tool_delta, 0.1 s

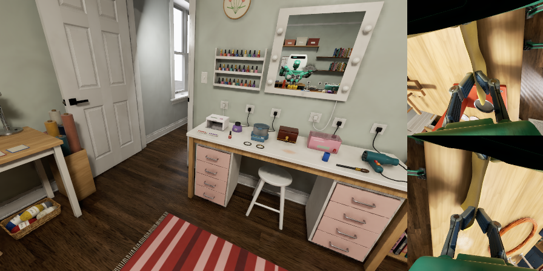R -368 386 -1024, 15 95 27, 43 -31 85, 4. L -457 386 -980, 14 95 28, -43 32 -85, 4. Base. Camera 1353, 2 40 92, 100 -5 0

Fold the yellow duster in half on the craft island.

R494482498482500499502 L505518497518499499502 B500500500
